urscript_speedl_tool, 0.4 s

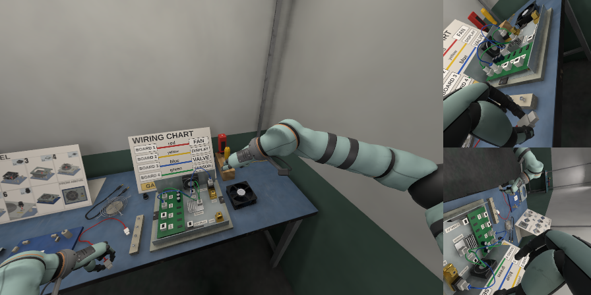R 36 337 371, -15 83 54, -96 0 -27, 33, tips 13 8 104, 12 71 106, 6 37 62. L -370 572 182, 0 100 1, -46 0 -89, 4, tips 15 -28 104, 17 -50 106, 5 -38 53. Base. Camera 643, 0 57 82, 100 0 0

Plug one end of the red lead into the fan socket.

speedl(in_tool([0.000, 0.000, 0.000, 0.00, 0.00, 0.00]), a=5) # right
rq_move(147) # right
set_thumb([0.000, 0.000, 0.000]) # right
set_index([0.000, 0.000, 0.000]) # right
set_middle([0.000, 0.000, 0.000]) # right
speedl(in_tool([0.003, 0.002, -0.153, 0.00, 0.00, 0.00]), a=5) # left
rq_move(255) # left
set_thumb([0.000, 0.000, 0.000]) # left
set_index([0.000, 0.000, 0.000]) # left
set_middle([0.000, 0.000, 0.000]) # left
set_base([0.000, 0.000, 0.000])
